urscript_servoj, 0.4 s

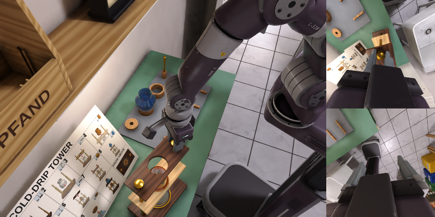R joints 11 9 22 124 0 25 -11, 336 -241 334, 0 0 -100, 0 -100 0, 94. L joints 51 12 36 107 0 26 -165, 262 439 300, 0 -1 -100, -92 39 0, 25. Torso joints 961. Base. Camera 35 754 959, 41 -46 -79, -74 -67 1
servoj([0.1891, 0.1585, 0.3837, 2.1722, 0.0007, 0.4284, -0.1898]) # right
rq_move(0) # right
servoj([0.8941, 0.2014, 0.6251, 1.8599, 0.0081, 0.4622, -2.8767]) # left
rq_move(187) # left
set_torso([0.961])
set_base([0.000, 0.000, 0.0000])

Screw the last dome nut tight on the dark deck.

servoj([0.1882, 0.1583, 0.3835, 2.1722, 0.0003, 0.4288, -0.1886]) # right
servoj([0.8964, 0.2041, 0.6252, 1.8588, 0.0122, 0.4604, -2.6950]) # left
rq_move(146) # left
set_base([0.000, 0.000, -0.0001])
